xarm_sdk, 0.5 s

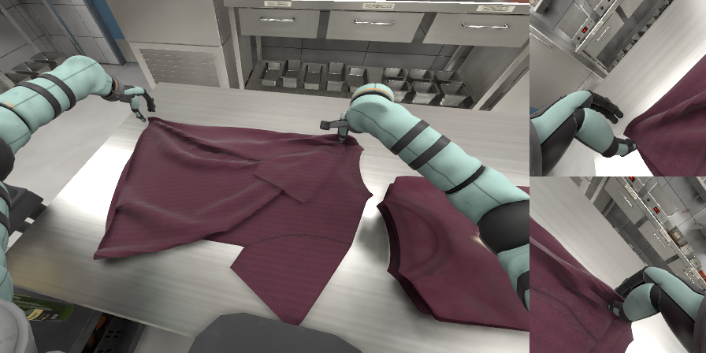R 663 -85 23, -1 1 -100, 100 0 -1, 0, tips 13 37 102, 17 48 105, 5 48 105. L 661 521 44, -1 0 -100, -100 0 1, 38, tips 13 -14 104, 18 -64 105, 4 -65 105. Base. Head 12 42. Camera 182 19 468, 57 15 -81, 20 -98 -4
right.set_servo_cartesian([662.7, -84.6, 22.6, -179.7, -0.3, 90.0])
right.set_gripper_position(0)
right.move_thumb(13.2, 37.2, 102.1)
right.move_index(16.9, 48.4, 104.8)
right.move_middle(5.1, 48.2, 104.5)
left.set_servo_cartesian([661.0, 521.5, 44.5, 179.7, -0.2, -90.1])
left.set_gripper_position(397)
left.move_thumb(12.5, -14.2, 104.5)
left.move_index(17.7, -64.4, 105.4)
left.move_middle(3.6, -64.6, 105.4)
base.move(0.0, 0.0, 0.0)
head.move(12.0, 42.1)

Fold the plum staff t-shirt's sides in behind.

right.set_servo_cartesian([661.9, -84.5, 23.2, -179.7, -0.3, 90.0])
right.move_thumb(17.3, 63.4, 86.4)
right.move_index(16.6, 26.8, 93.6)
right.move_middle(4.4, 37.3, 99.0)
left.set_servo_cartesian([605.1, 498.3, 65.8, 179.6, -0.3, -90.1])
left.set_gripper_position(411)
left.move_thumb(12.6, -12.9, 104.5)
left.move_index(17.6, -65.2, 105.4)
left.move_middle(3.7, -65.3, 105.4)
